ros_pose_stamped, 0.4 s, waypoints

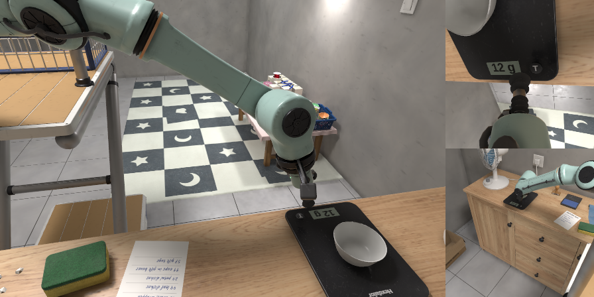R 578 704 59, 13 33 -93, 2 -94 -33, 40. Camera 934 452 439, -83 17 -53, 20 98 1
pose: {position: {x: 0.5780, y: 0.7041, z: 0.0587}, orientation: {x: -0.983, y: 0.001, z: -0.068, w: 0.168}}
gripper: {position: 0.0400}

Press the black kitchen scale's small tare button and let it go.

pose: {position: {x: 0.5776, y: 0.7047, z: 0.0282}, orientation: {x: -0.983, y: 0.001, z: -0.069, w: 0.168}}
